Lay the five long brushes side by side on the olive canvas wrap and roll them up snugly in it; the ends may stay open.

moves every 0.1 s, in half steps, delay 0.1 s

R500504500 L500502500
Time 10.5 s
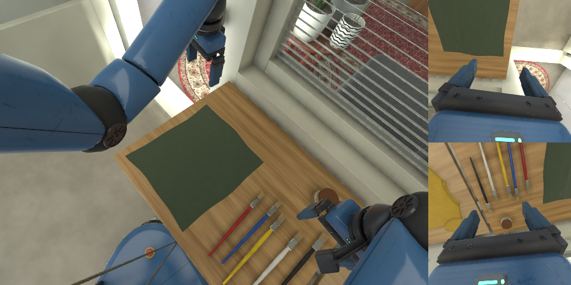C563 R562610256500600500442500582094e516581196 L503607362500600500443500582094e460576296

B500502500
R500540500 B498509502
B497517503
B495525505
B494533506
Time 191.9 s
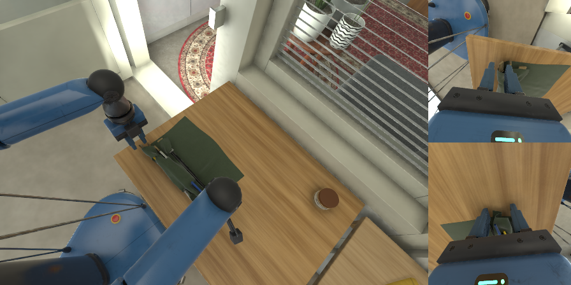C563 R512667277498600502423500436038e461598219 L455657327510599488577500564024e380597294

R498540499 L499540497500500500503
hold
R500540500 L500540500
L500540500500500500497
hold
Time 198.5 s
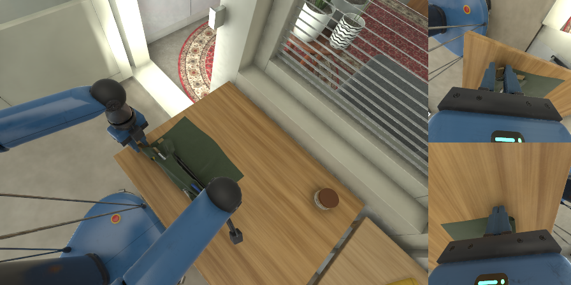C563 R512667277498600503423500436002e461598218 L455662327511599491563500578022e380597294

L501542498
hold
L500538500500500500478
hold
L500540500
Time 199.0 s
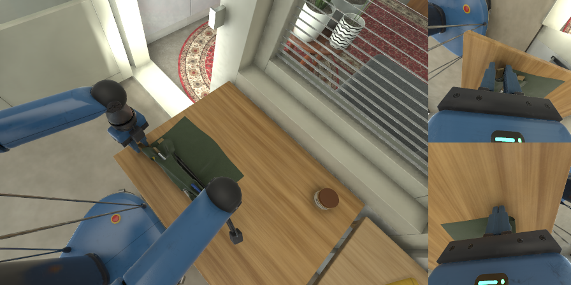C563 R512667277498600503423500436002e461598218 L455662327511599491563500578022e380597294

hold
hold
hold
hold
hold
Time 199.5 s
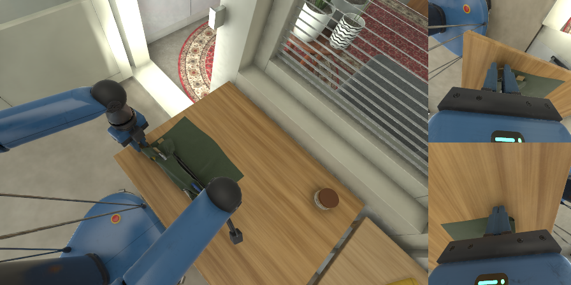C563 R512667277498600503423500436002e461598218 L455663327511599491563500578015e380597294

hold
hold
hold
hold
hold
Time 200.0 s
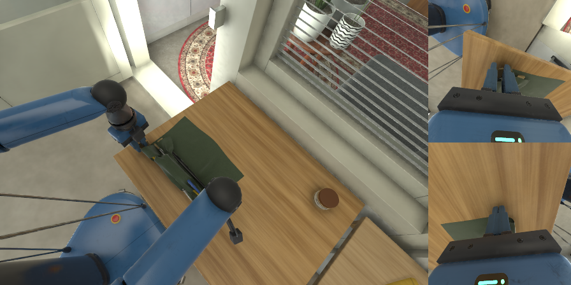C563 R512667277498600503423500436002e461598218 L455663327511599491563500578015e380597294

hold
hold
hold
hold
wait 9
L497540503
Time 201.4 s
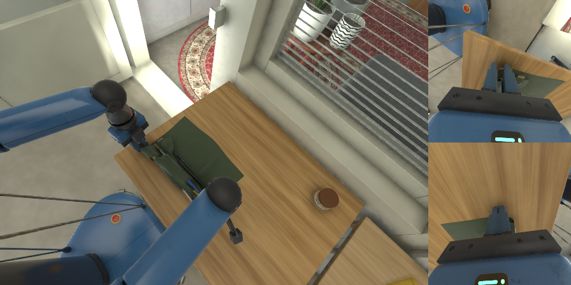C563 R512667277498600503423500436002e461598218 L455663327511599491563500578015e380597294

L494540504
L489540506
L486540509
L483540515
L481540516
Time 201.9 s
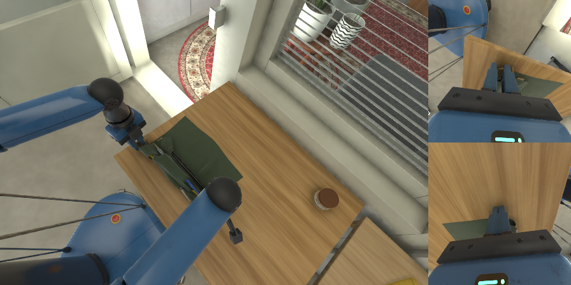C563 R512667278498600503423500436002e461598218 L453663329512599491563500578015e379597293

L479538515
L478538517
L481540516
L483540515
L487540512
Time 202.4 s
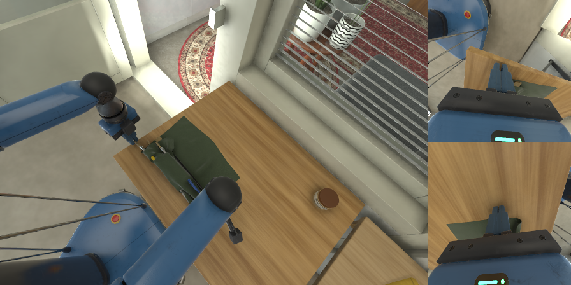C563 R512667278497600503423500436002e461598218 L448663333511599491563500578004e379596291

L493538508
L497538503
hold
hold
hold
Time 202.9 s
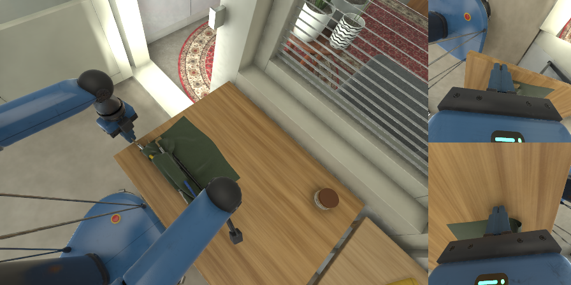C563 R512667277497600503423500436002e461598218 L447662334511599491563500578004e379596290

hold
hold
hold
hold
hold
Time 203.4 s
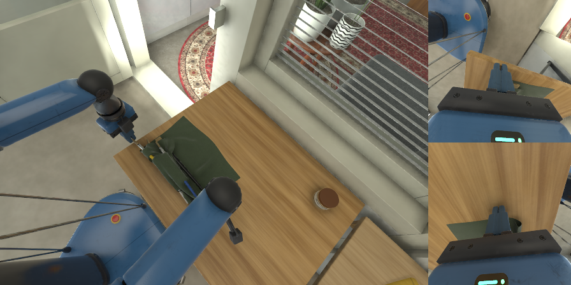C563 R512667277498600503423500436002e461598218 L447662334511599491563500578004e379596290

hold
hold
hold
hold
hold
hold
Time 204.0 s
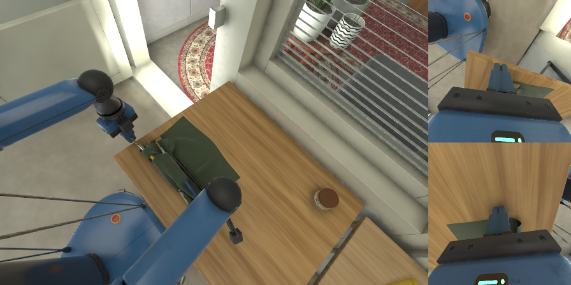C563 R512667277498600503423500436002e461598218 L447662334511599491563500578004e379596290

hold
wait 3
L497540501
L496540505
L491540507
L487540510
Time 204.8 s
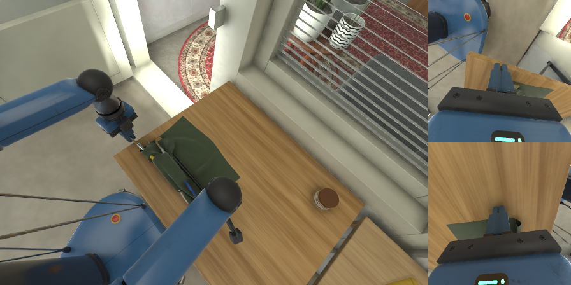C563 R512667277498600503423500436002e461598218 L446663335511599491563500578004e379596290

L484540513
L479538515
L478538517
L477540519
L475540520
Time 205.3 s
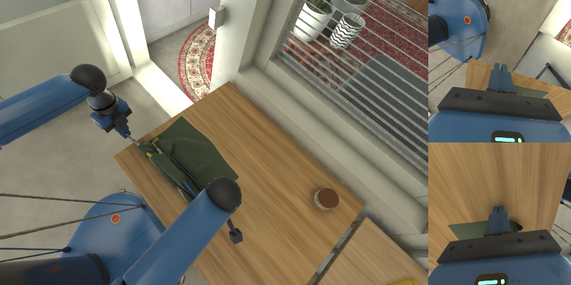C563 R512667278497600503423500436002e461598218 L442662339512599491563500578004e379596288

L473538519
L475538520
L474538522
L474538522
L475540520
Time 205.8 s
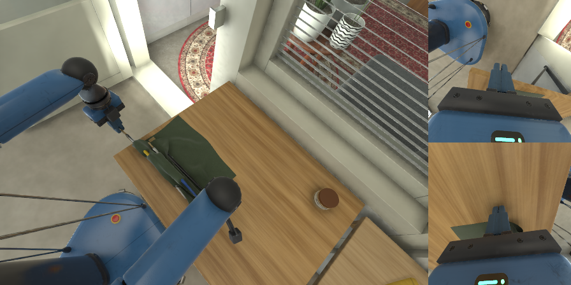C563 R512667278497600503423500436002e461598218 L436662343512599490563500578004e380596287

L477540519
R509540493499502497500 L480538518503500503500
R507540494 L484538513
L489538511
hold
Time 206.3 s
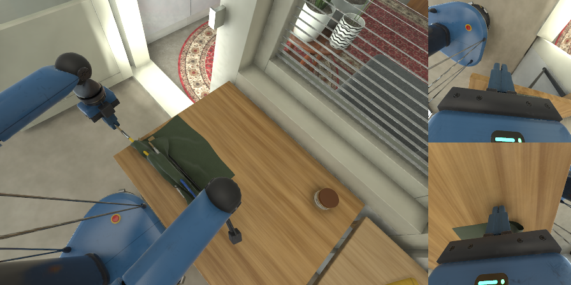C563 R512667278497600503423500437002e460598218 L432662346512599490563500578004e382596286

hold
hold
hold
hold
hold
hold
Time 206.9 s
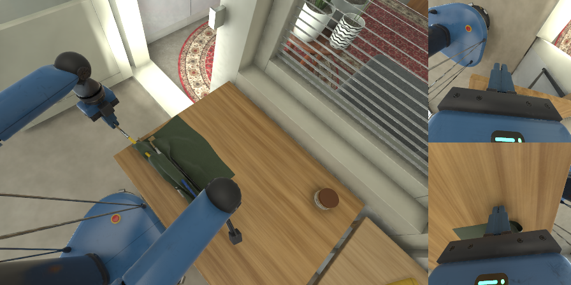C563 R512667278497600503423500437002e460598218 L431662347512599490563500578004e382596286

hold
hold
hold
hold
hold
hold
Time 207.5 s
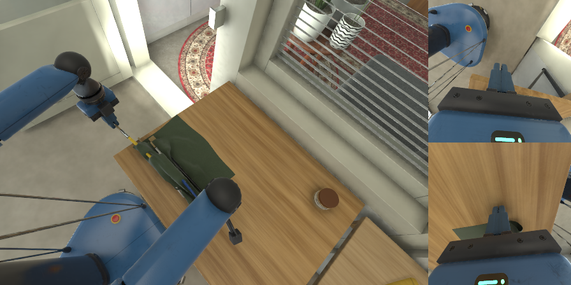C563 R512667277497600503423500437002e460598218 L431662347512599491563500578004e382596286

hold
hold
hold
hold
hold
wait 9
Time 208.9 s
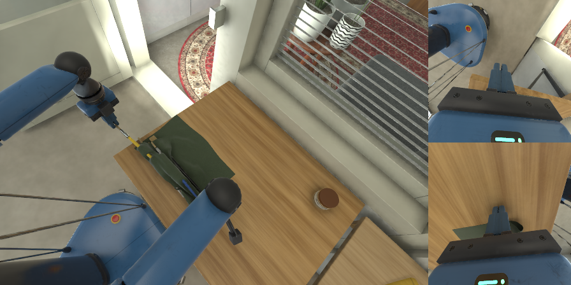C563 R512667277497600503423500437002e460598218 L431662347512599491563500578004e382596286

hold
hold
hold
hold
hold
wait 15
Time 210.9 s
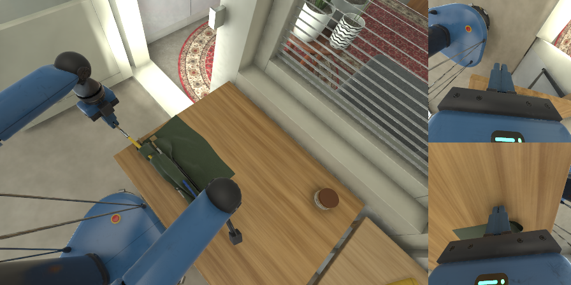C563 R512667277497600503423500437002e460598218 L431662347511599491563500578004e382596286

hold
L497540503
L494542504
L493542506
L493540508
L491540507
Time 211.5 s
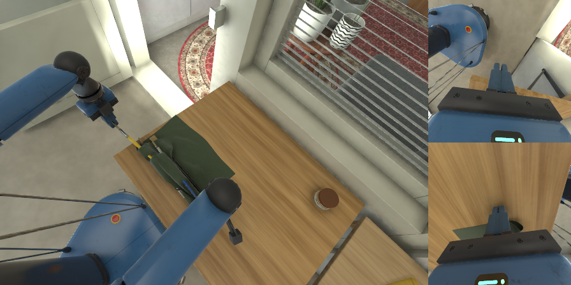C563 R512667277497600503423500437002e460598218 L430663348511599491563500578004e382596286

L489540506
L489540506
L491540507
L491540507
L490540509
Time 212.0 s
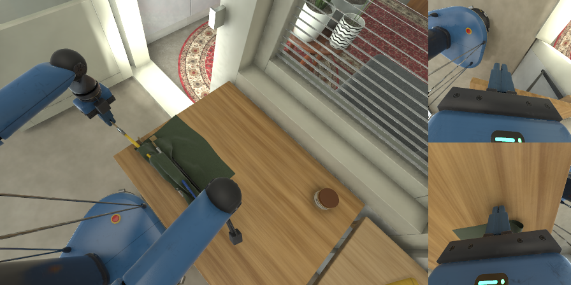C563 R512667277497600503423500437002e460598218 L428663349512599491563500578004e383596286

L490540509
L489540511
L489538511
R503540499 L489538511
L489538511
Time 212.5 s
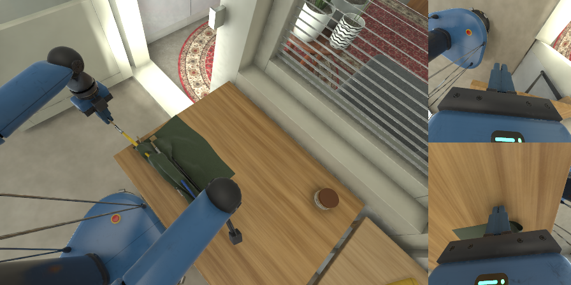C563 R512667278497600503423500437002e460598218 L426663351512599490563500578004e384596286

L489540511
L489538511
L489538511
L489538511
L489538511
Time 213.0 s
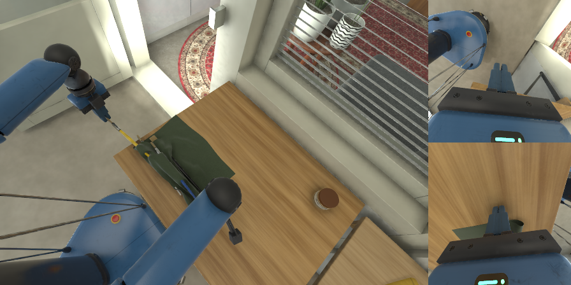C563 R512667278497600503423500437002e460598218 L423663353512599491563500578004e385596287

L492538510
L493538508
hold
hold
hold
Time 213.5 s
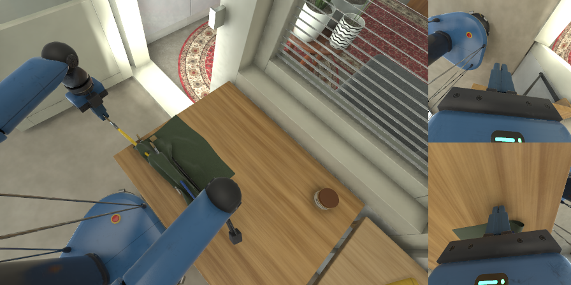C563 R512667278497600503423500437002e460598218 L422662354512599490563500578004e385597287

hold
hold
hold
hold
hold
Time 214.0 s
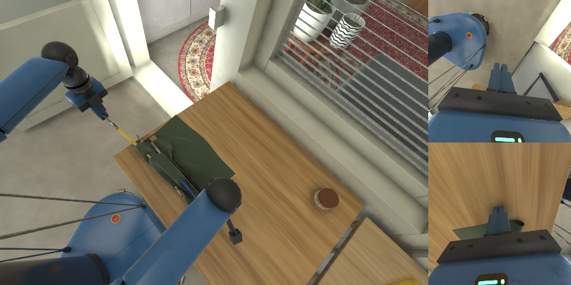C563 R512667278497600503423500437002e461598218 L421662355511599491563500578004e386597287

hold
hold
hold
hold
hold
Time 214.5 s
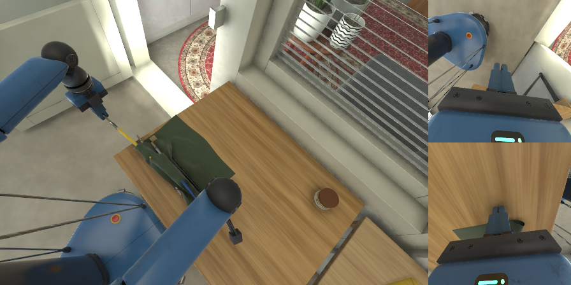C563 R512667277497600503423500437002e461598218 L421662355511599491563500578004e386597287

hold
hold
hold
hold
hold
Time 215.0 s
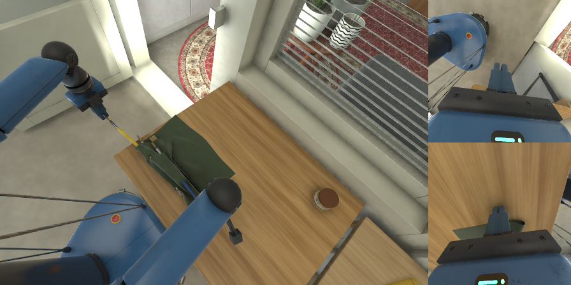C563 R512667277498600503423500437002e461598218 L421662355511599491563500578004e386597287

hold
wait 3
L499540502
L496540505
L493540506
L491540507
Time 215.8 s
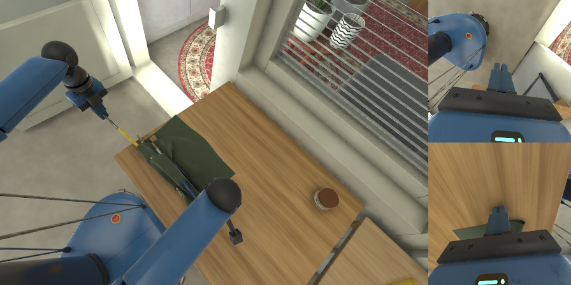C563 R512667277498600503423500437002e461598218 L421662355511599491563500578004e386597287

L491540507
L491540507
L490540509
L490540509
L490540509
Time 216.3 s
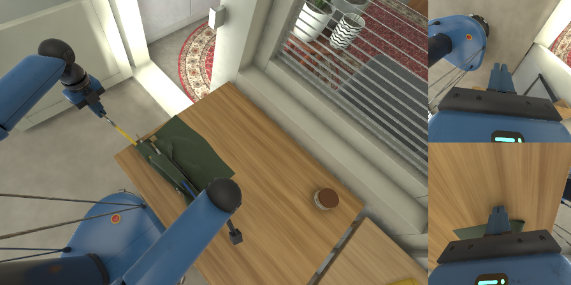C563 R512667277498600503423500437002e461598218 L419662357511599491563500578004e387597288

L491540507
L491540507
L491538507
L490538509
L492540510
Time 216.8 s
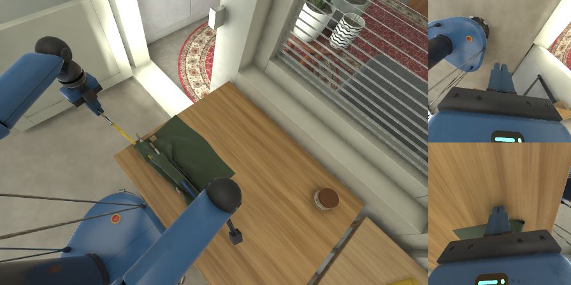C563 R512667277497600503423500437002e461598218 L416662359511599491563500578004e387597289

L492540510
L490538509
L488538508
L488538508
L488538508
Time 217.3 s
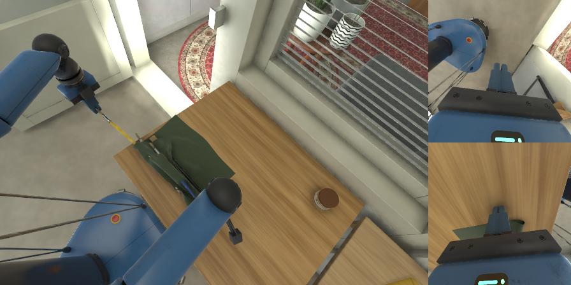C563 R512667278497600503423500437002e460598218 L414662361511599491563500578004e388597290

L490540509
L491540507
L491538507
L490538509
L490538509
